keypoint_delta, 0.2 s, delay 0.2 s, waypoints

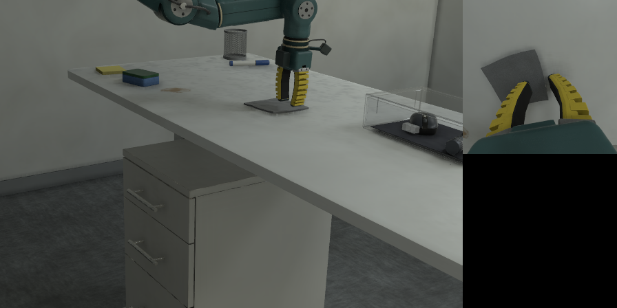R 160 414 1655, -3 100 4, 57 5 -82, 35. Camera 1322, 1 32 95, 100 -3 0

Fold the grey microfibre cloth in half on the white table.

R498520502504500497498499504
